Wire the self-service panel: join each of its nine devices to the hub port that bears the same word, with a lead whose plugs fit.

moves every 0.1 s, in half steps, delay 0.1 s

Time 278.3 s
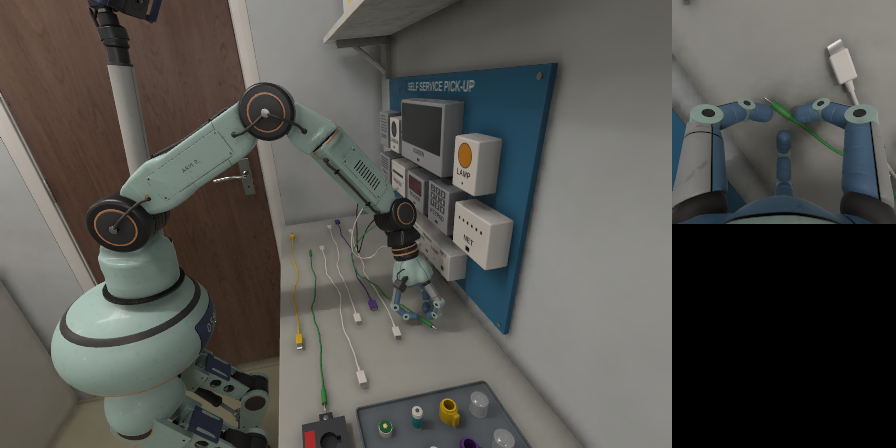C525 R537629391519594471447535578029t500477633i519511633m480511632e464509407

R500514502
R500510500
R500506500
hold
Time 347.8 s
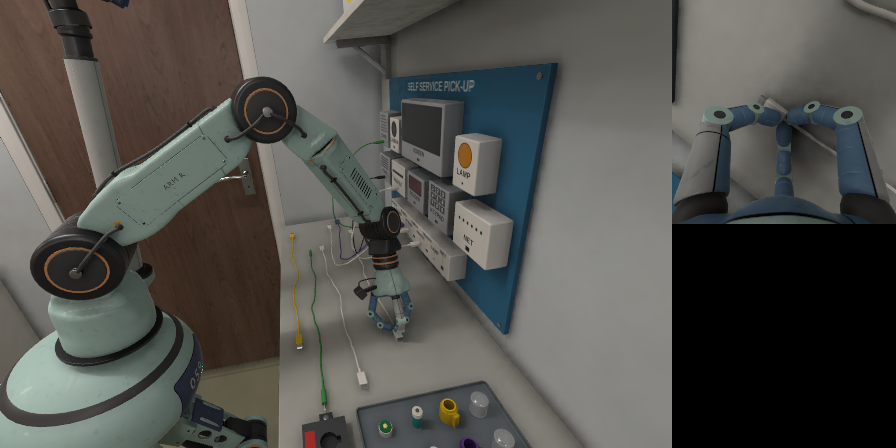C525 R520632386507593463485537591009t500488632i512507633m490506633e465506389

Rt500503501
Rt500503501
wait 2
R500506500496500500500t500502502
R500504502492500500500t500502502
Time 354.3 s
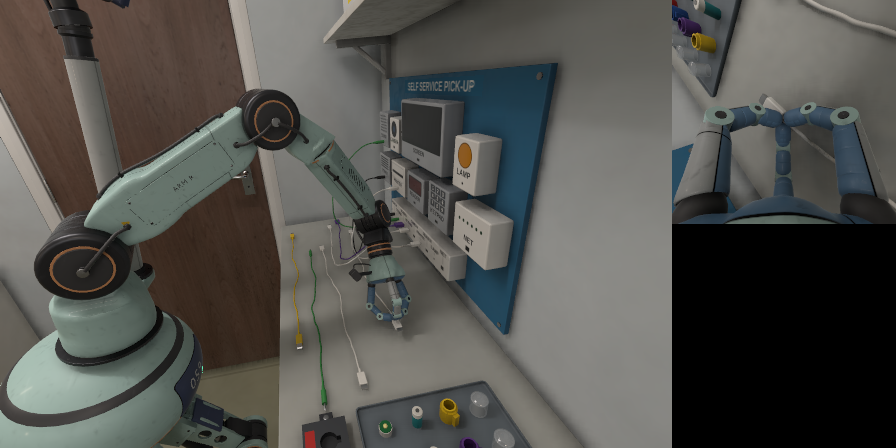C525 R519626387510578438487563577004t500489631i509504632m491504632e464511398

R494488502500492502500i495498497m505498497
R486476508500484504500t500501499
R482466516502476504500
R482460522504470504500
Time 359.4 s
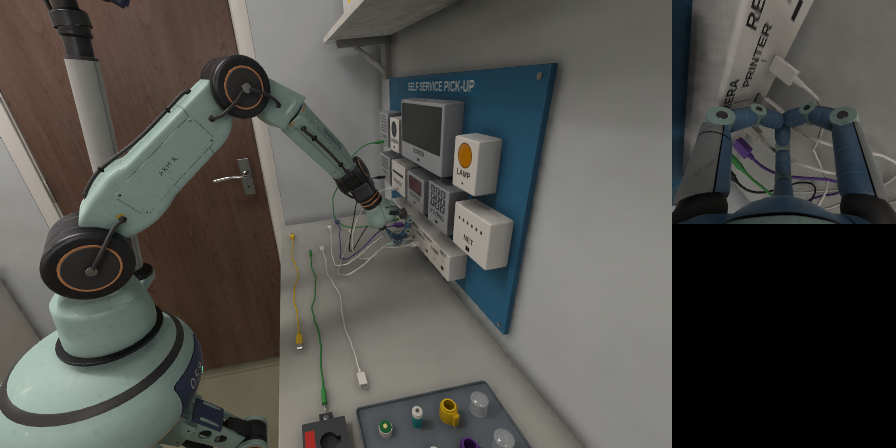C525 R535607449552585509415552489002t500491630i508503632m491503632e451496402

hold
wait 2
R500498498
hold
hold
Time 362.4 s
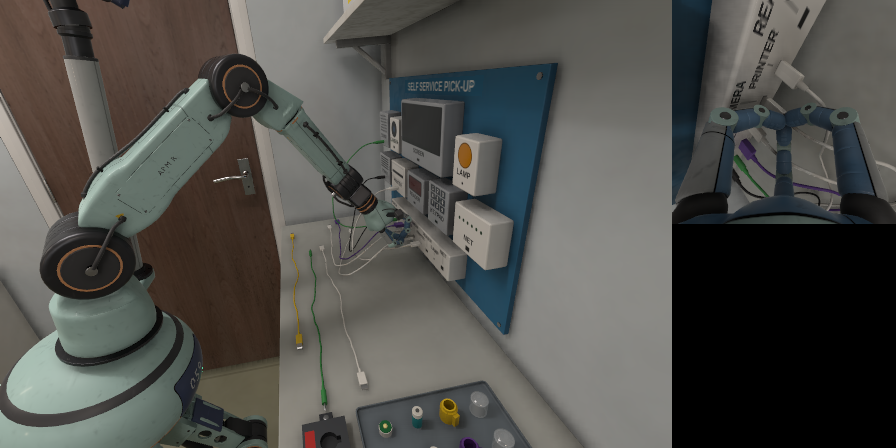C525 R536606449562577511423563491001t500493630i508504633m492505633e451496402

R506498502502500490500
hold
R506498502500500496500
Rt500503498
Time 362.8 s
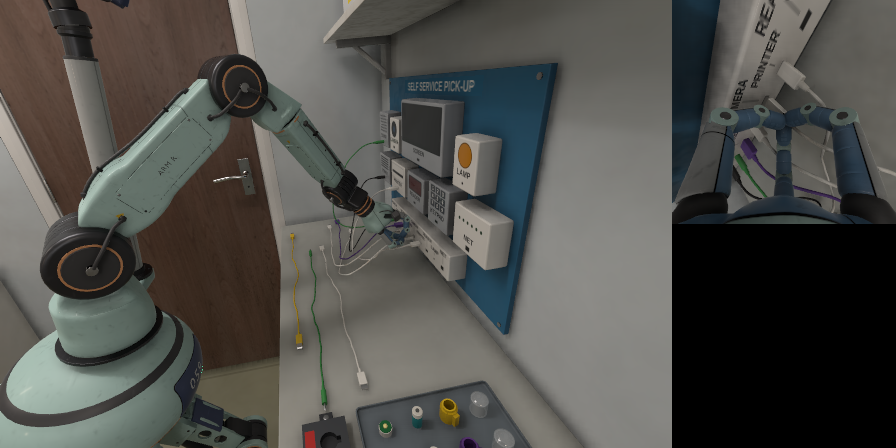C525 R536606449567573511427568491001t500493630i508504633m491505633e450496403

hold
Rt500504498i487493491m513493491
R508498502t500508494i482490485m518490485
R510498502i481489484m519489484
R512498502t500508494
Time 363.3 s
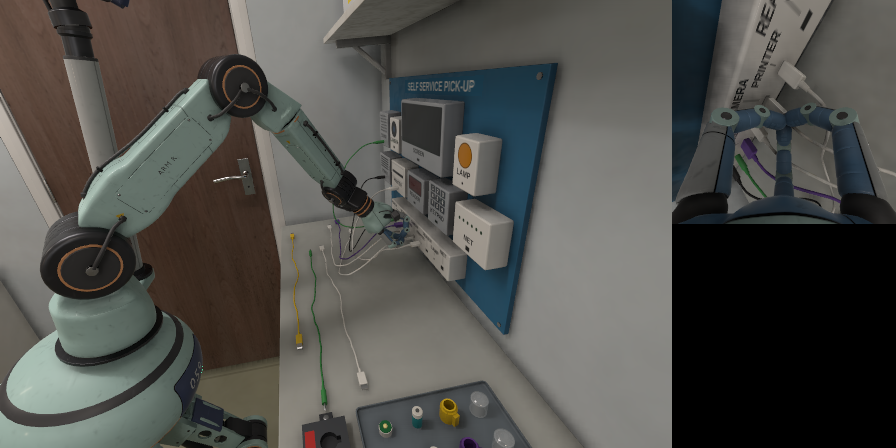C525 R536606449568573511428569491001t500494630i508505633m492505633e450496403

R512496504i481489483
R514498504t500508494
R514500502
R514500502
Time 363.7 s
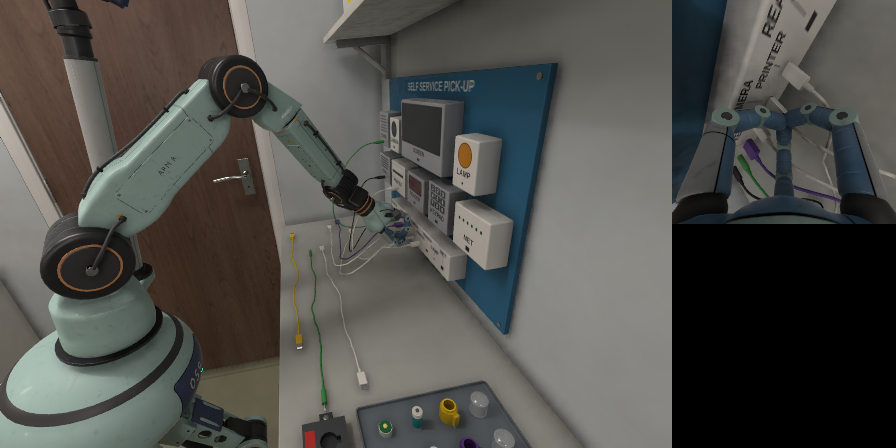C525 R537606449568573511428569491000t500494630i508505633m492505633e451496403

R514498502
hold
hold
hold
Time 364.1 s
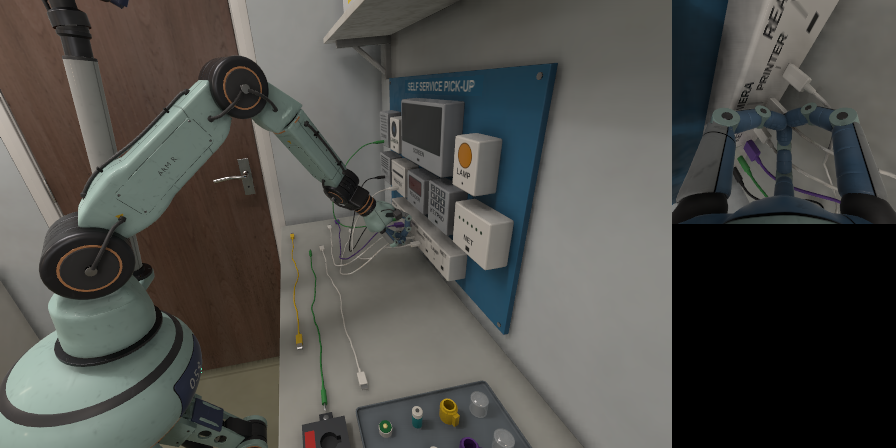C525 R537606449568573511428569491000t500495630i508505633m492505633e451496403

R510500502t500507495i482489485m517490486
R508500502t500506496i483490487m516490487
R504500500t500505496i484491488m515491488
R500500500i485491488
R498500500t500505497m514492489
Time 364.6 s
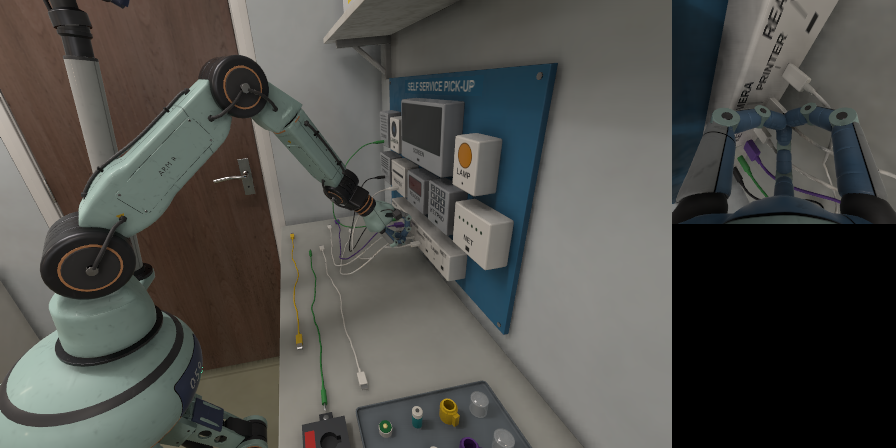C525 R537606449568573511428569491000t500494630i508504633m492504633e450496403

R496500500i486492489
R494500500
R494500500m514493489
R494500500
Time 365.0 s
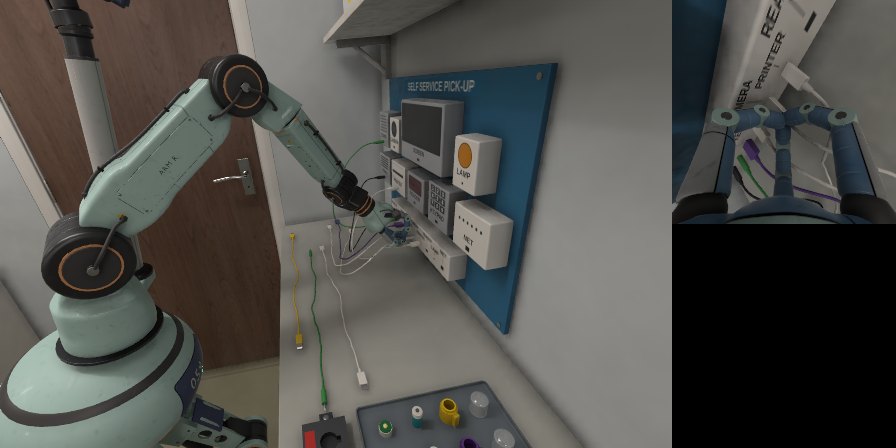C525 R537606449568572511428569491000t500493631i508503634m492503634e450496403

hold
hold
R482486494500500502500i486494489m514494489
R468470484502504502500t500503497i490496492m510496492
R460452466506512504500t500497499i499501496m501501496
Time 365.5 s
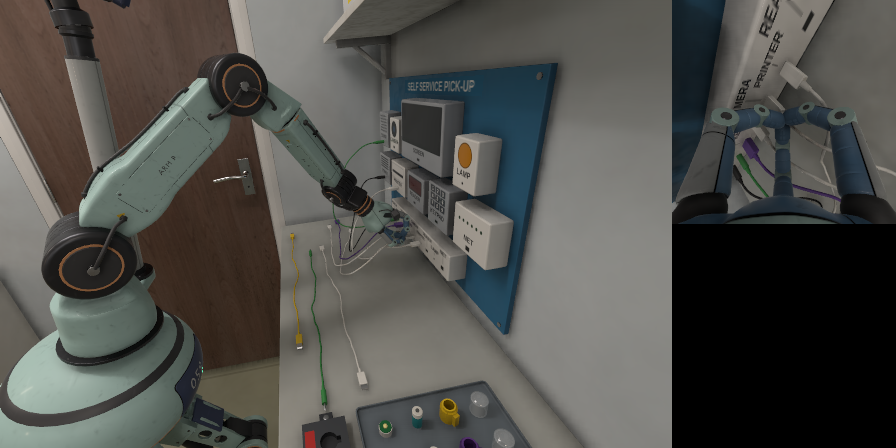C525 R535604448568573511428569492000t500493632i507503633m493502633e448492402

R457442450510520506500t500493501i506504500m494504500
R457454440512526508500t500493502i506504501m494504501
R459474440510526510500i505503501
R476488462506518506500
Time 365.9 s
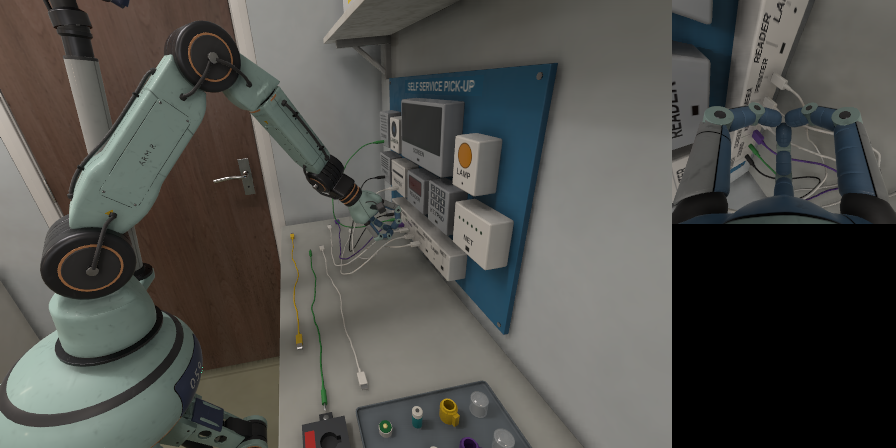C525 R525594437566575507425565509010t500486632i511506633m489506632e439481393

R492498486m499501500
hold
hold
R484506466502512506500t500495500i505503500m495503500
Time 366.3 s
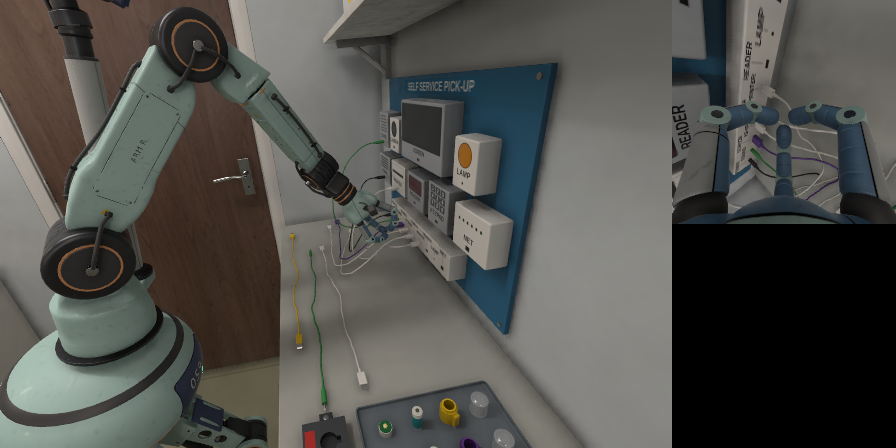C525 R523593433565576505424564514013t500485633i513507633m488507633e439480393

R467514430504526512500t500494500i506504500m494503500
R465516414504532514500t500495500i505503500m495503500
R469518414504532512500
R469520414502532512500
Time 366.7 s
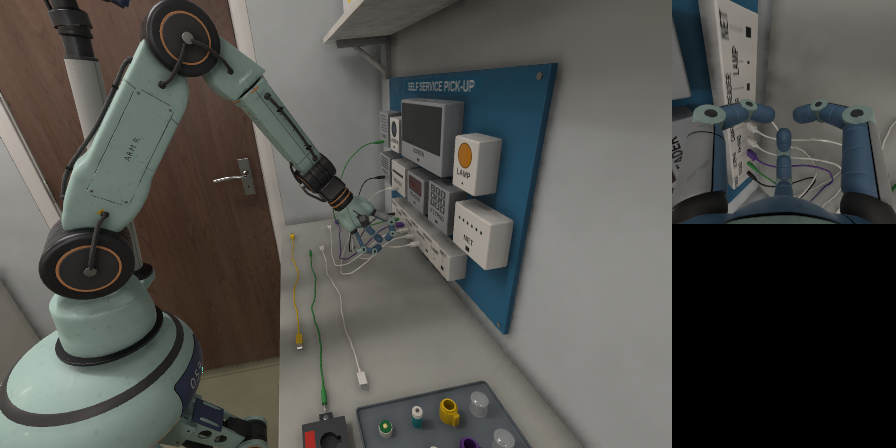C525 R517596419559581496423557530025t500479633i518510633m482510633e437477387

R469518414502532510500
R471516418502532510500
R471514422502532510500
R475514424502534508500
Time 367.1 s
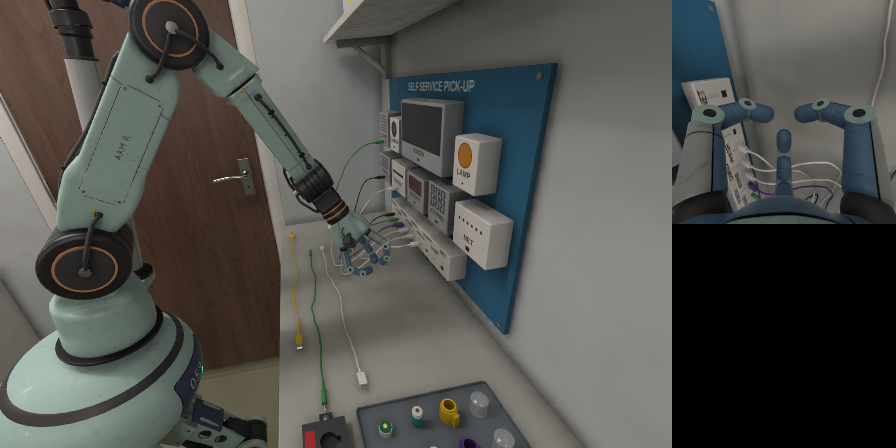C525 R511600400550585484429550549026t500479633i518511633m482511633e436475382

R479512430504534506500
R483512436504534506500
R487514444504534506500
R487520446504534506500
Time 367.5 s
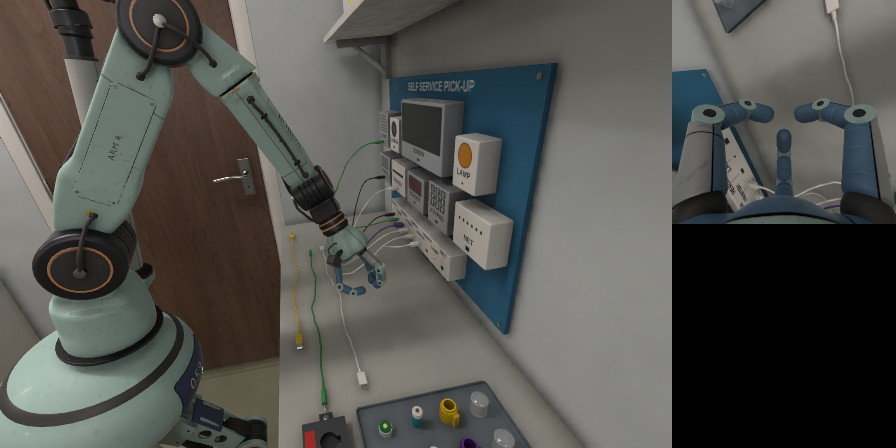C525 R506602384541588476442545567026t500479633i518511633m482511633e437475379

R485528446504532508500
R481536448502532508500
R479540452502532508500
R477548454502534510500
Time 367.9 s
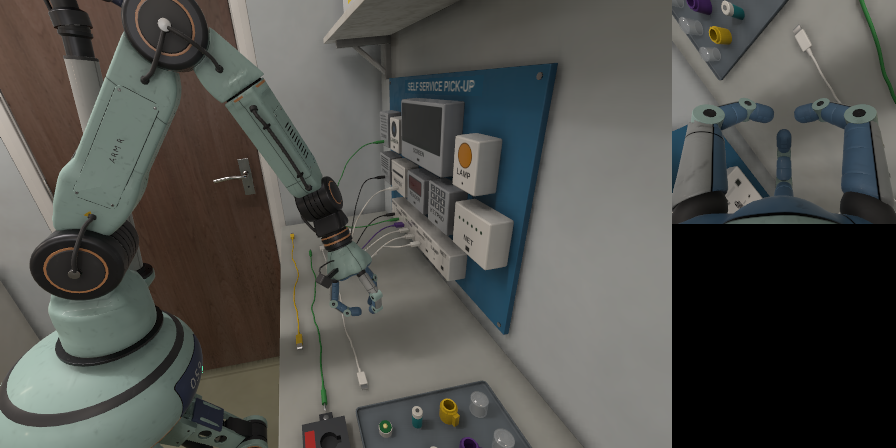C525 R503608374531590470456541580026t500479633i518511633m482511633e441477377

R480552458500532512500
R482556456500532512500
R484558460502532510500
R486546470502524508500
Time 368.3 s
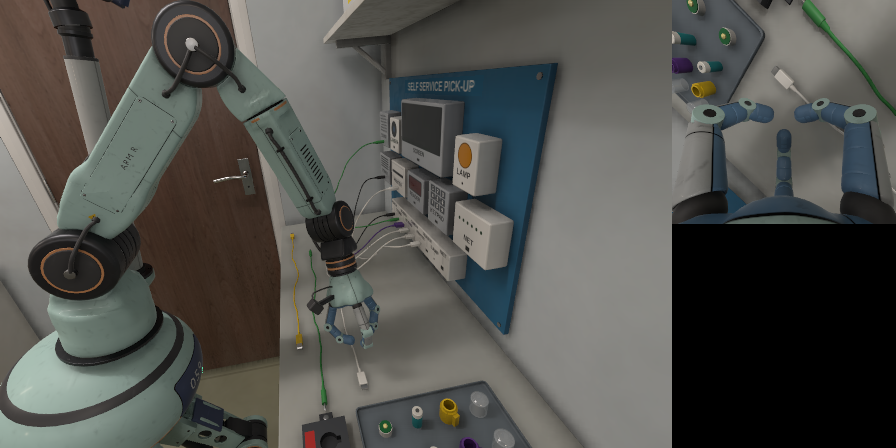C525 R498621363513593465476537590026t500479633i518511633m482511633e453486375

R492534478500518506500
R496518488
hold
R498500500500500500500
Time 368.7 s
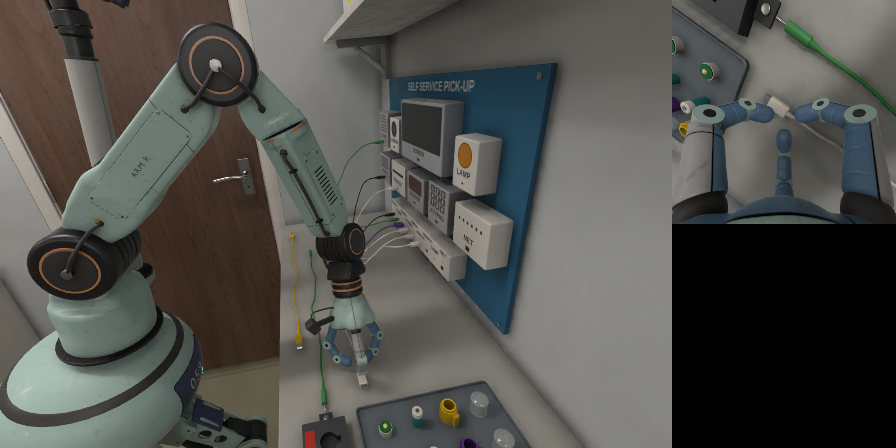C525 R496628359506593465485536592026t500479633i518511633m482511633e457490374

hold
R502502500
R504510502
R506518502500498500500
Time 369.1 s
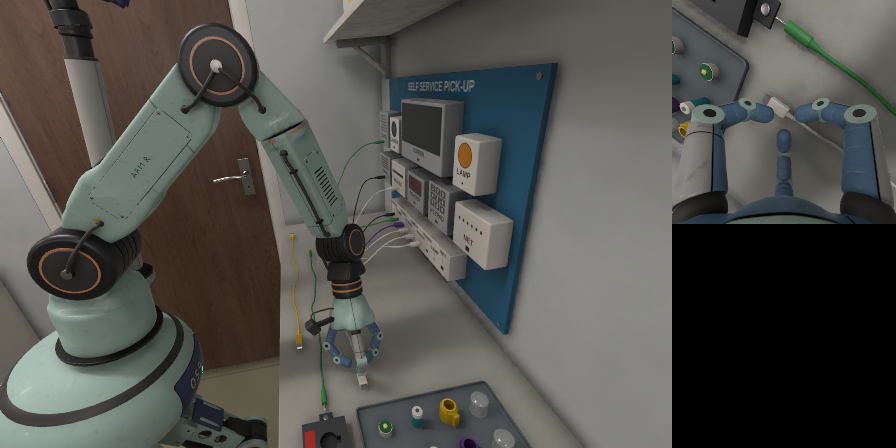C525 R496628359506593465485536592026t500479633i518511633m482511633e457491374

R504518502
R502514500
R500510500
R500508500
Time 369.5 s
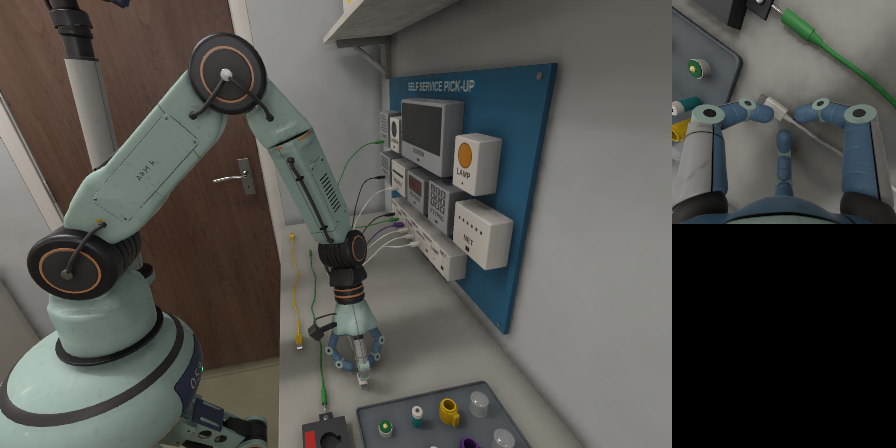C525 R497632359506593465485536592026t500479633i518511633m482511633e459493375

hold
hold
R500502500t500506500i496498500m504498500
R500504500
R500506500t500505500i496498501
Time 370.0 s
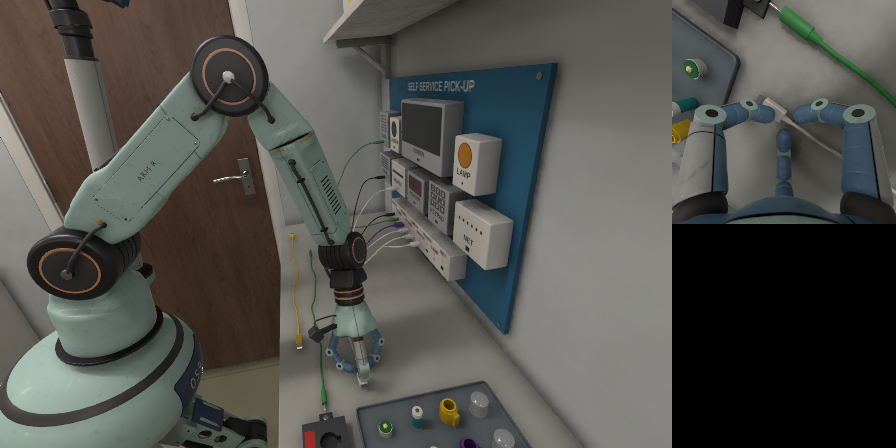C525 R497632359506593465485536592019t500483633i516509632m484509632e460494375

R500508502t500504500i496498500m504498500
Ri496498500m504498500
R500508502i496498500m504498500
Rt500503501i496498500m504498500
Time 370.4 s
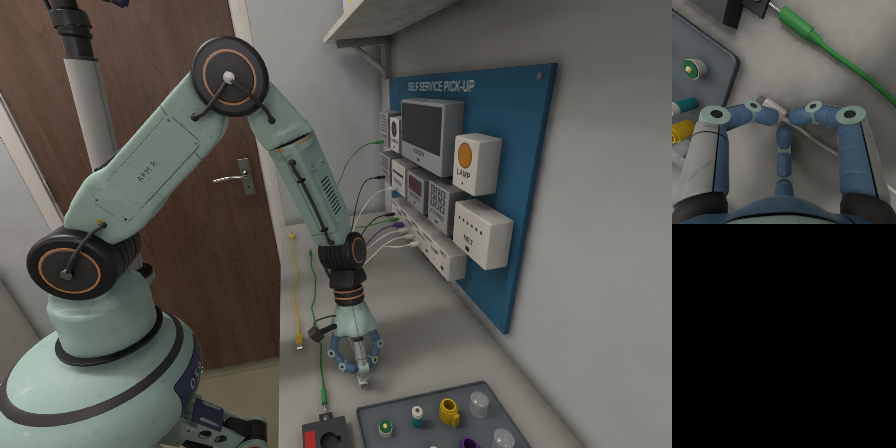C525 R497632359506593464485536592011t500485631i511506632m489507632e460494375

Ri496498500m504498500
Ri496498500m504498500
Rt500502502i501500500m504497500
Rt500503502i501500500m499500500
Rm499500499
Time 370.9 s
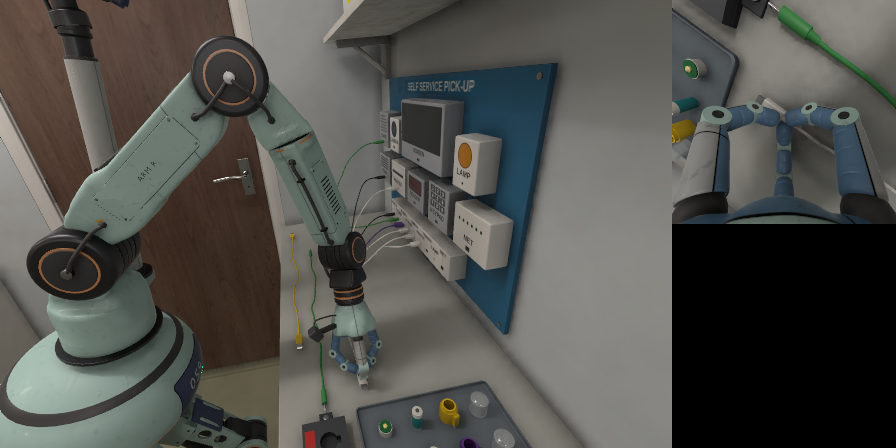C525 R497632359506593464485536592006t500488631i510505633m492505633e460494375

Rt500499501i496498498m503498498
R500510500t500499500i495497497m505497497
hold
hold
R500504498496500500500
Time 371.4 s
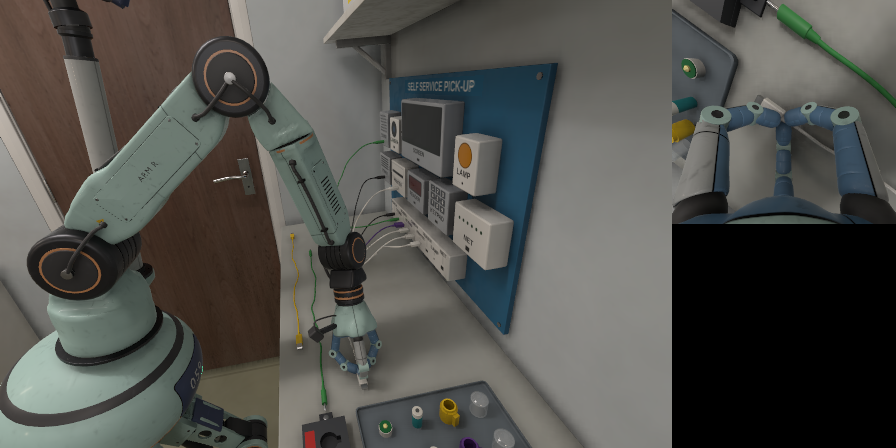C525 R497633359506593465485536592005t500487630i509504632m492504632e460494375

R502500500492500500500
R500498502488500498500
R500494502482500498500
R498490502478500496500
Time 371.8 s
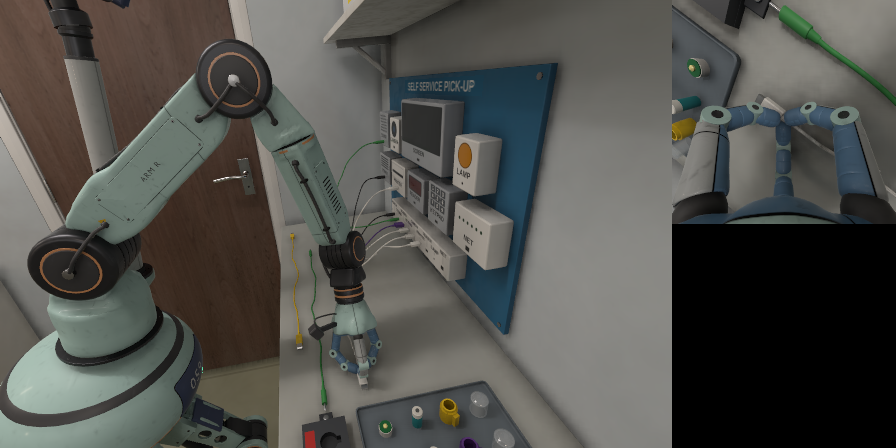C525 R497632359507590458485543589005t500487631i509504633m492504632e460495378

R500486504474500496500
R500484504474500496500
R500482504478500496500
R500482504484500498500
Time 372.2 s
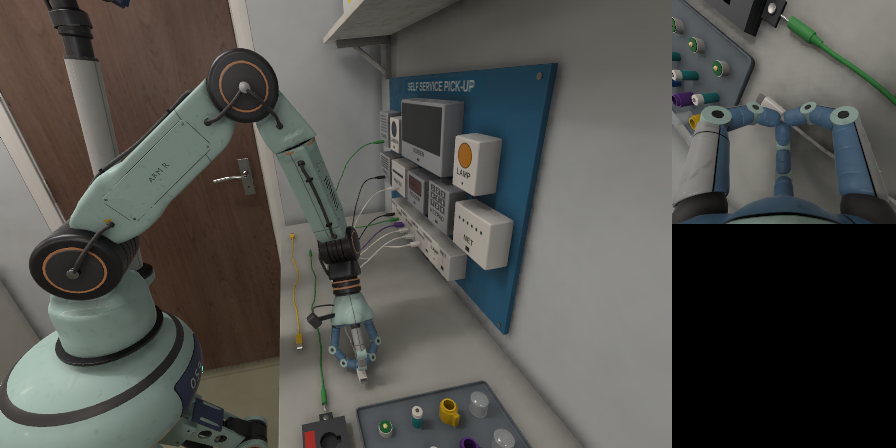C525 R497629360509581442487558580005t500487631i509504633m492504632e460497384

R498484502
R498492500496500500500
hold
hold
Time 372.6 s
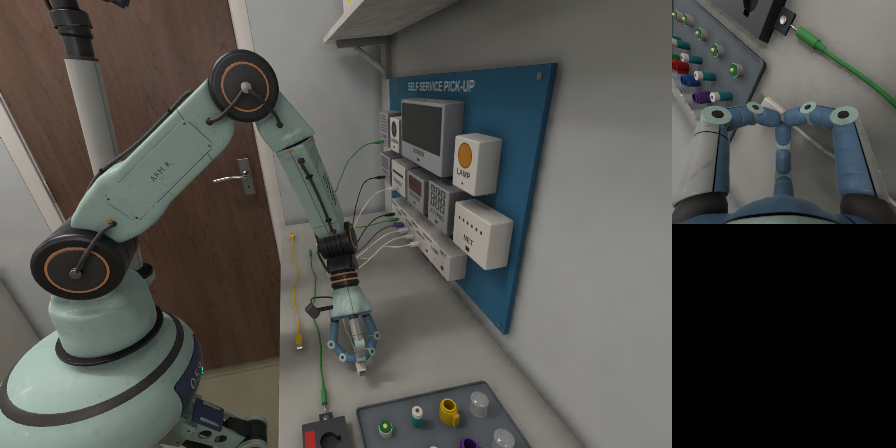C525 R497626360510578438487563577005t500487631i509504633m492504632e460497386

hold
R492484500502492500500t500502500i494498497m506498497
R484470502504484502500i493498496m507497496
R486464512506478504500t500502499
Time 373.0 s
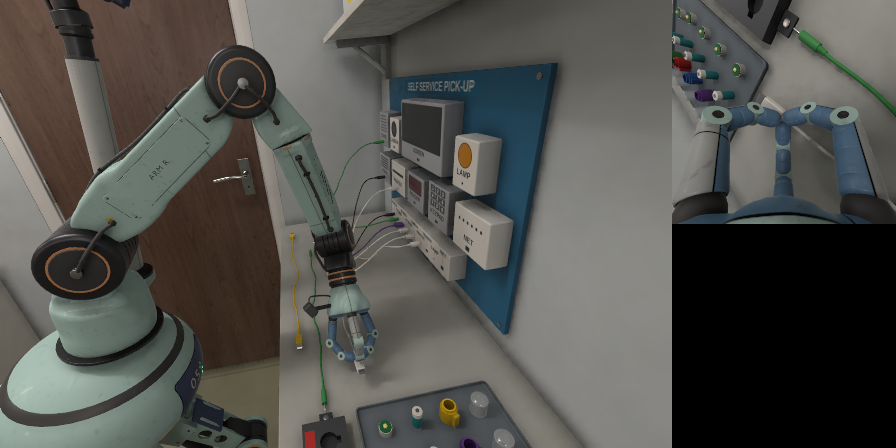C525 R495623360513579440482562577004t500488631i509503633m492503633e457493385

R494464520506470504500t500502499i492497495m508497495
R506466530508466502500
R514470536508468500500
R524470542508468496500
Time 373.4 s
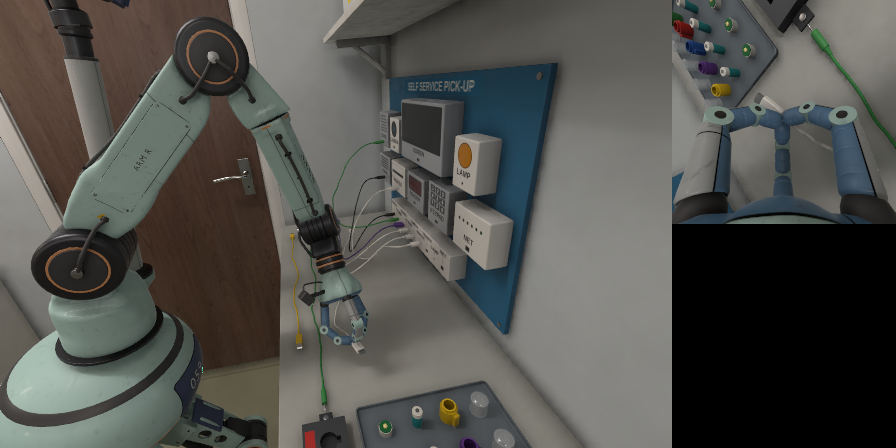C525 R496616365524582447466558574002t500490630i509502633m492502633e450486384

R533470546508466496500
R533472552508466496500
R531474556508468496500
R529472558508466496500
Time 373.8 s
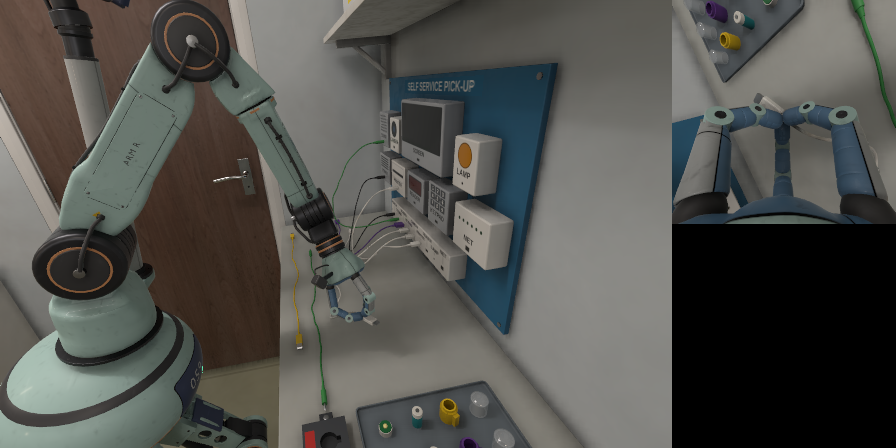C525 R503609378539584462448555565002t500490630i509502633m492502633e443480383

R527474558506466496500
R523474558506466496500
R521476560506466496500
R517478558504466496500
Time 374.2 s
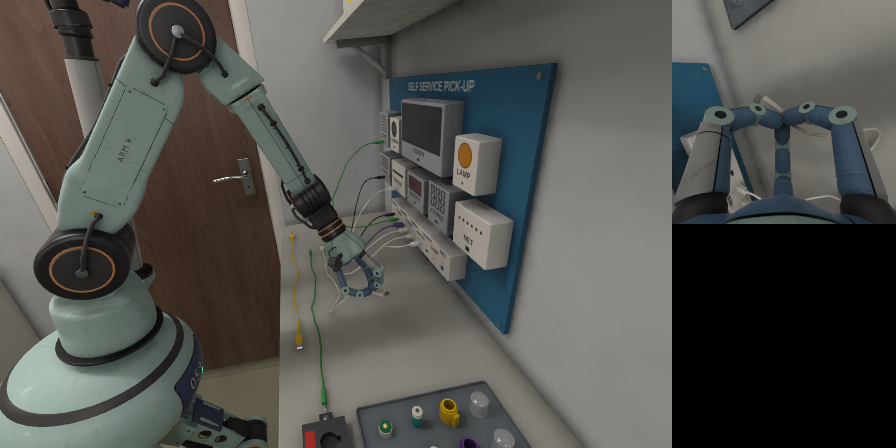C525 R508604392549584477434554552002t500490630i509502633m492502633e438477383

R515478556502464496500
R513482552502464498500
R513486548502466500500
R517492546500466500500
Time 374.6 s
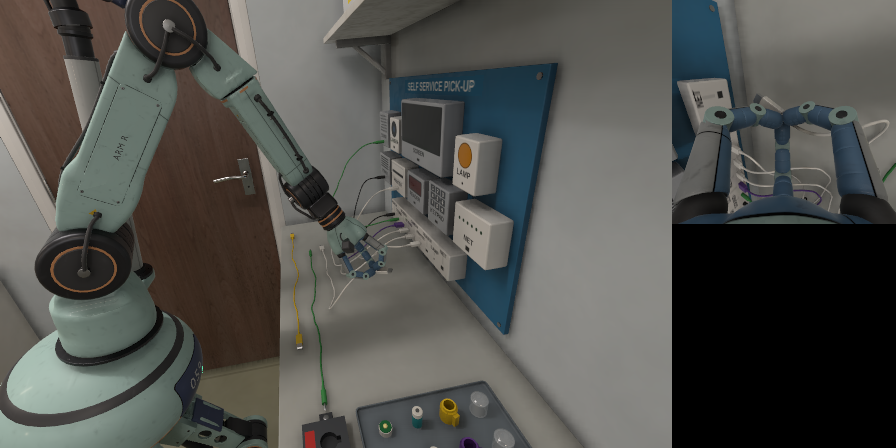C525 R511600404555583492423554533002t500490630i509502633m492502633e436475383

R520502542500466500500
R524508542500466500500
R530512542498466500500
R536518544498464500500
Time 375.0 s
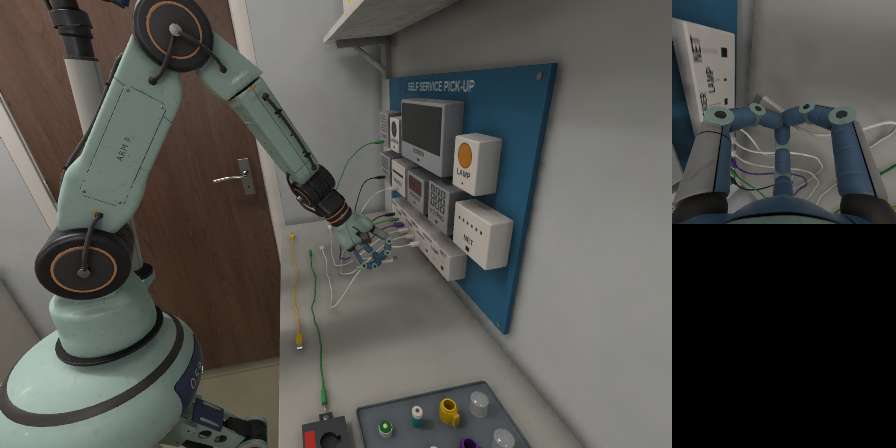C525 R516601414555583505417554511002t500490630i509502633m492502633e439478385

R542520544498466500500
R548518539494468496500
R556516537492470494500
R556514529496482496500
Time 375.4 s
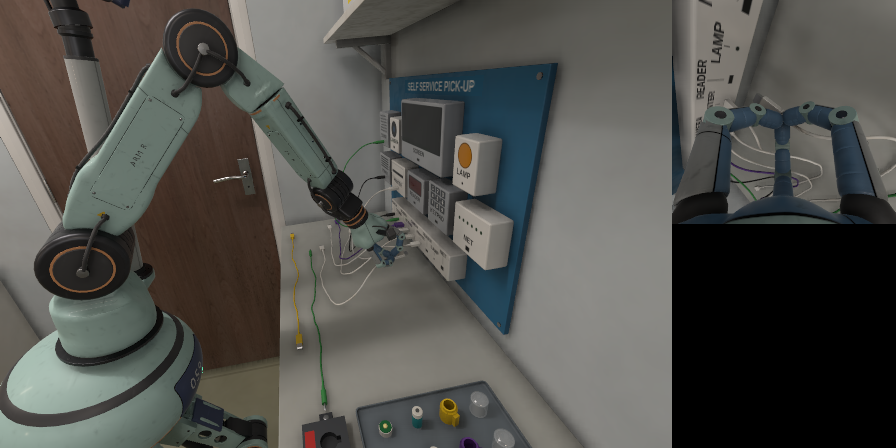C525 R527606423554583515418556488002t500490630i509502633m492502633e447485388

R548512521500496500500
R534506514502504500500
R520502510504506500500
R508500504
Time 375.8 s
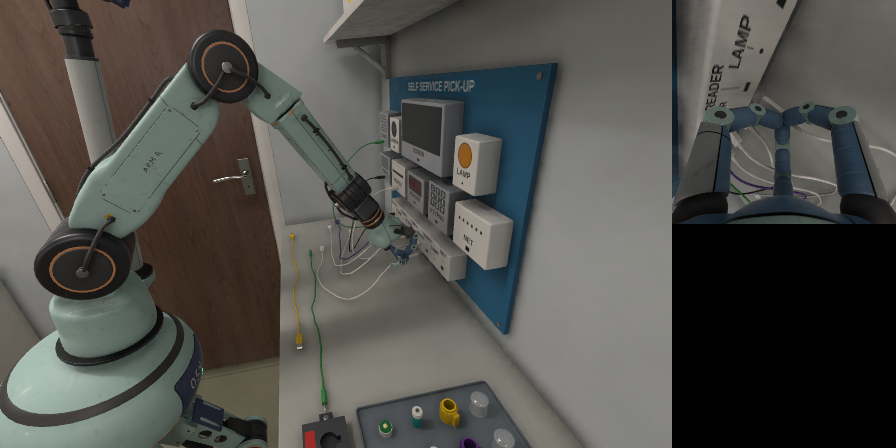C525 R534608427554583515418556488002t500490630i509502633m492502633e451490390

hold
hold
hold
R506498500496502502500
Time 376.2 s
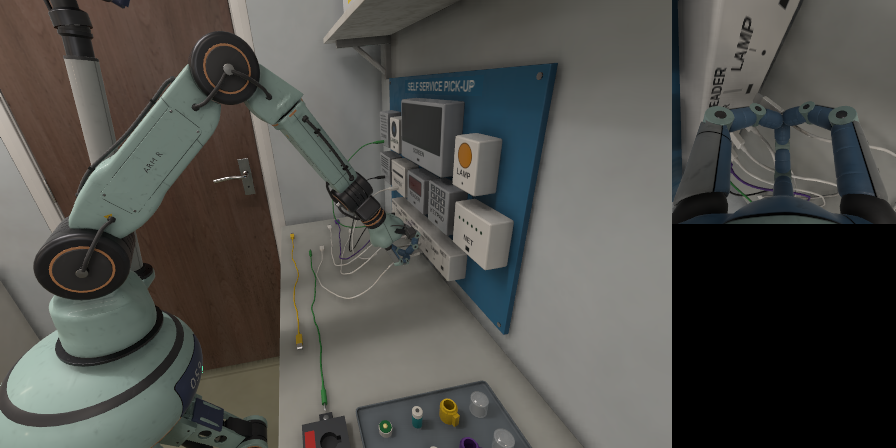C525 R535608427554583516418556489002t500490630i509502633m492502633e452490390

R508498500492502504500
R508498502492502506500
R508498502492502506500
R508498500492502506500
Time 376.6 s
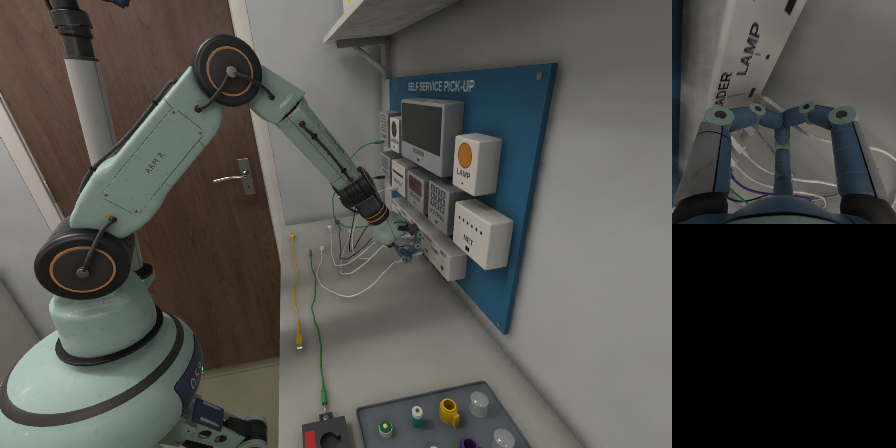C525 R536607427552585511416553487002t500490630i509502633m492502633e452491391

R506500500492502506500
R502500502
R500500502498500502500
R500500500
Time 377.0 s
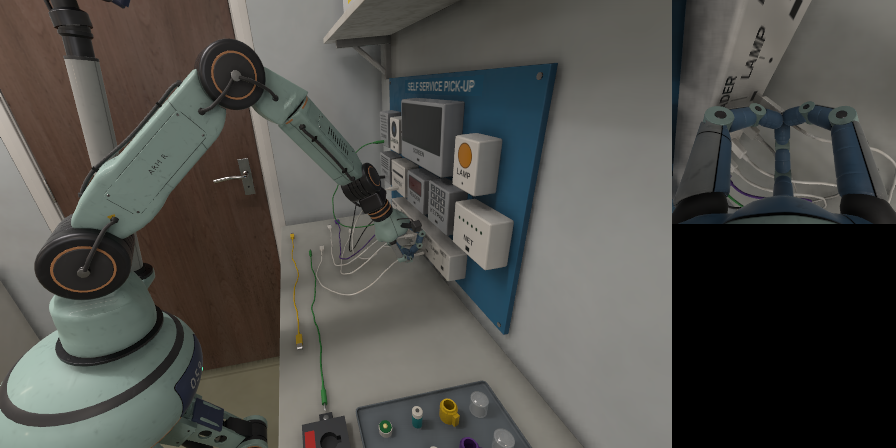C525 R537607427549587506414549486002t500490630i509502633m492502633e453492392

hold
hold
hold
R502498500
R504498500
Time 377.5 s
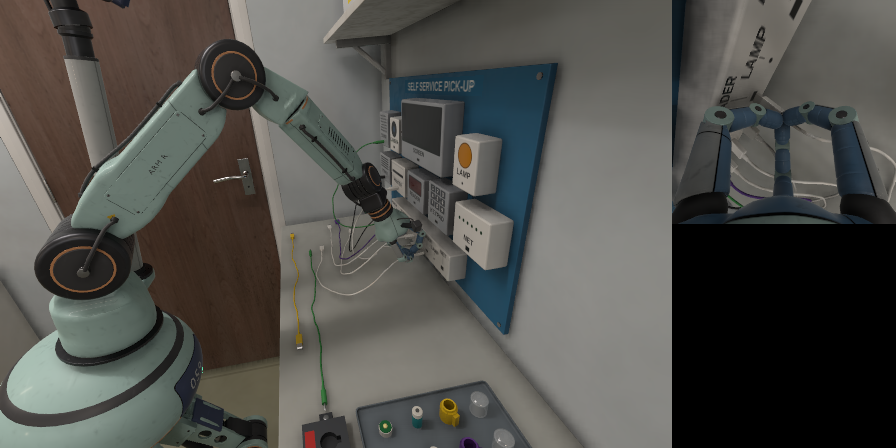C525 R537607427548587506414549486002t500490630i509502633m492502633e453492392

R504500500
hold
R504500502
hold
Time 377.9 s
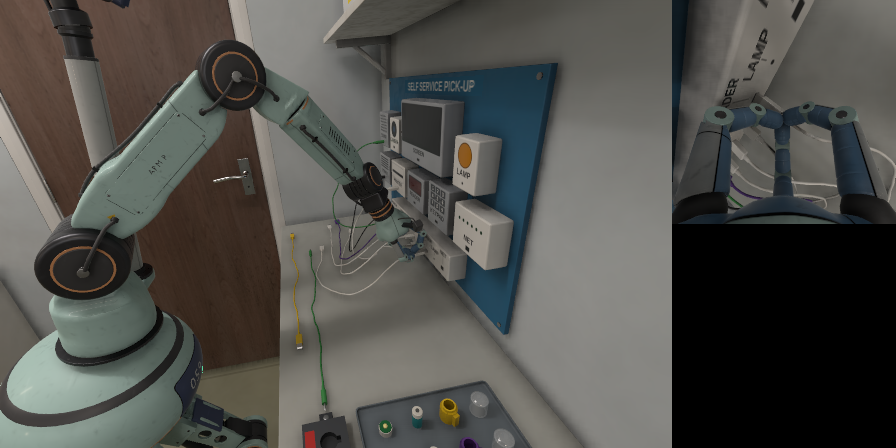C525 R538607427548587506414549486002t500490629i509502633m492502633e453492392

hold
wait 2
R504500502
R506500502
Rt500501501
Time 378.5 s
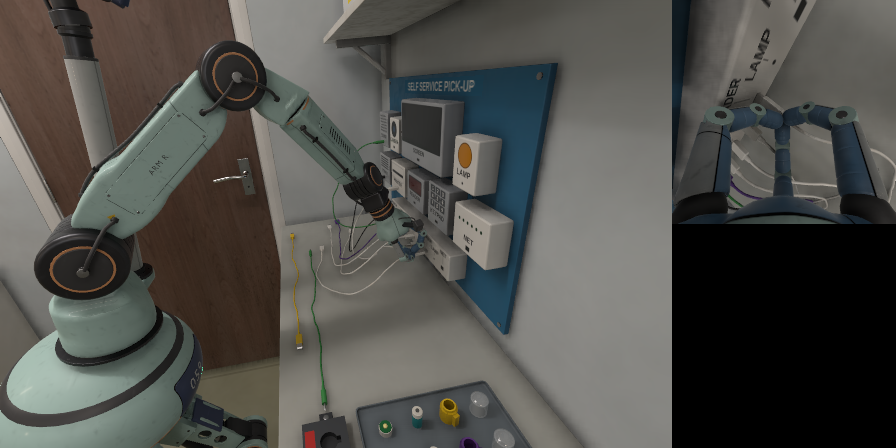C525 R538607427548587506414549486002t500490629i509503633m492502633e453493392

hold
Rm508497495
Ri492497495
hold
Rt500501500i491496494m509496494
R504498500500500494500t500503499i489495492m511495492
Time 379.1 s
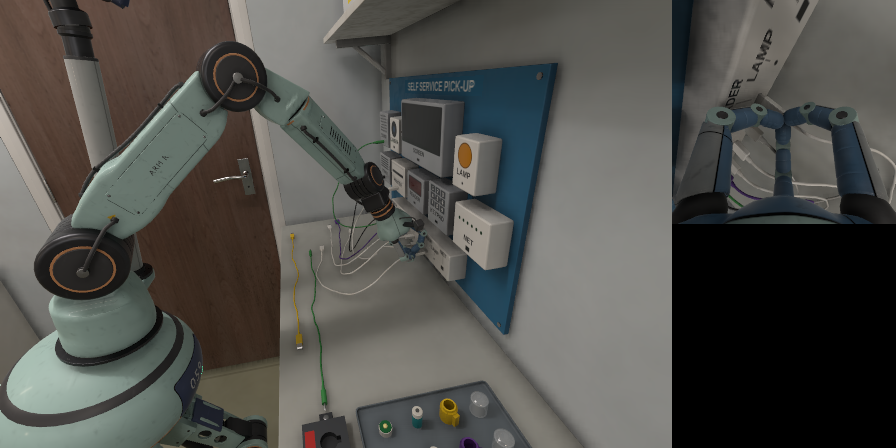C525 R539607427549587506414549486002t500491630i509503633m493503633e453493392

R504496500502500490500
R506496500502500490500i488495492m512494492
R506498500502500488500
R506498500502500488500
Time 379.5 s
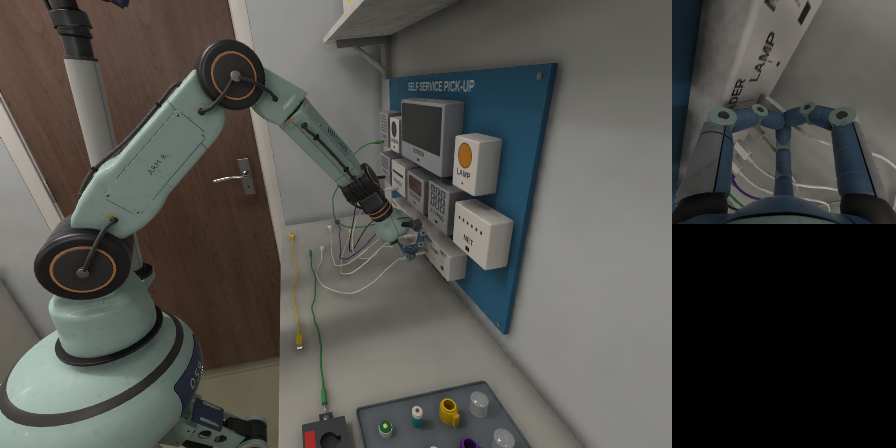C525 R539607427554584507417554486001t500492630i509504633m493504633e453492392

R504498502502500488500t500503498
R506498502502500490500
R506498500502500490500i488494491
R508498498502500488500
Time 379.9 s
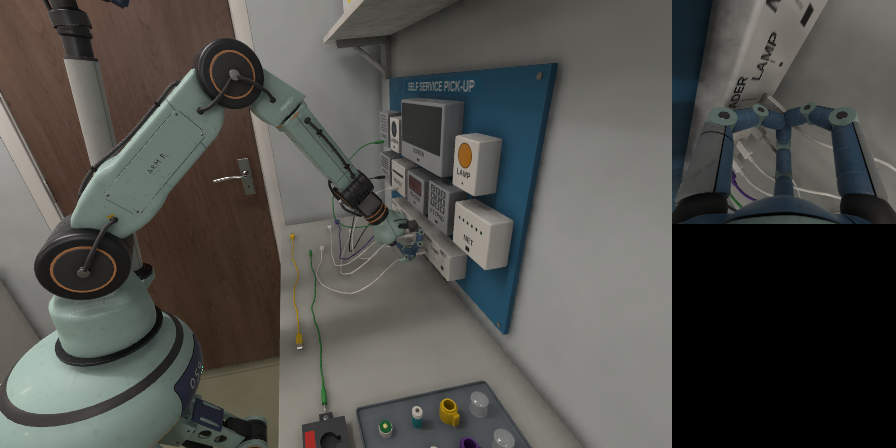C525 R539606427560579508422561487001t500492630i508504634m493504634e452492392

R508496500502500488500
hold
hold
hold
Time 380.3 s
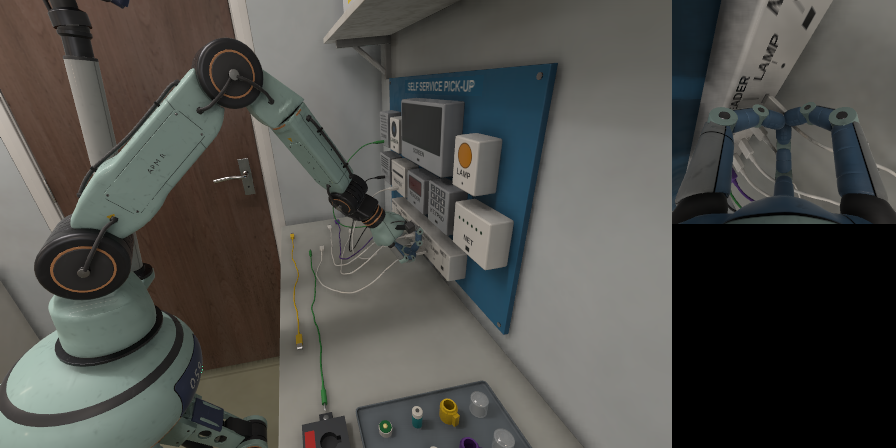C525 R539606427565576509425565487001t500493630i509504634m493504634e452492393

R510498502t500504497i486493489m514492489
R510496502t500508495i481490484m519489483
R512496502t500508494i480489483m520489482
R514496502t500508494
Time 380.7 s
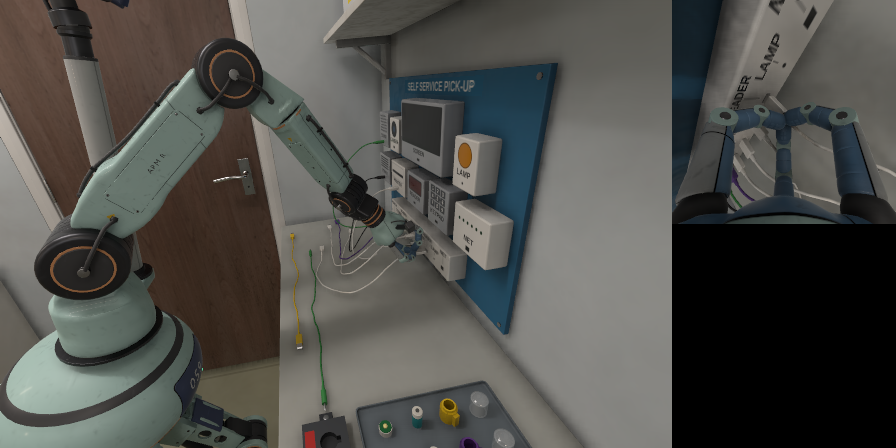C525 R540606428565576509425565488000t500494630i508504633m492504634e452492393

R514498502500500498500m521489482
R514498502
R514498502
R516498502
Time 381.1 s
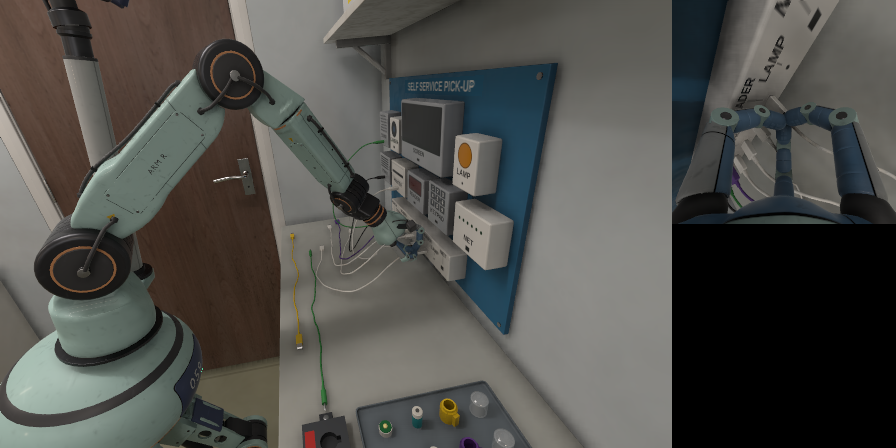C525 R540606428565576509425566488000t500494630i508504634m493504634e452492393

hold
hold
R512498500m520488483
R510498500t500506495i481490485m519489484
